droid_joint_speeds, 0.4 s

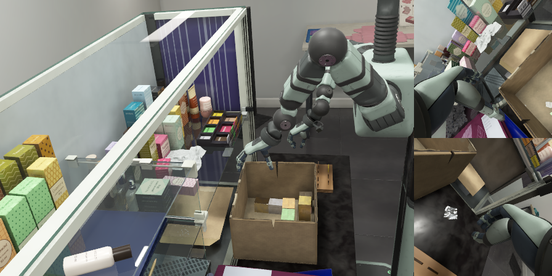R joints 89 72 34 135 -2 57 -78, 338 -263 173, -1 -3 -100, 100 0 -1, 17, tips 13 24 104, 17 54 105, 3 54 105, -11 55 102. L joints 152 27 14 138 26 21 -9, 436 224 369, 1 1 -100, -100 -1 -1, 81, tips 13 10 103, 18 -89 104, 3 -89 105, -11 -90 102. Torso joints 824. Base. Camera 221 1354 1093, 27 -84 -46, -96 -25 -11

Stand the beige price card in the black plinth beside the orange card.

[-0.71, 0.17, -0.40, -0.23, -1.66, -0.44, -1.31, 0.79, 0.000, 0.000, 0.000, 0.000, 0.000, 0.000, 0.000, 0.000, 0.000, 0.000, 0.000, 0.000, -0.01, -0.01, 0.00, -0.01, 0.00, 0.00, 0.00, 0.00, 0.000, 0.000, 0.000, 0.000, 0.000, 0.000, 0.000, 0.000, 0.000, 0.000, 0.000, 0.000, 0.000, 0.000, 0.000, 0.000]
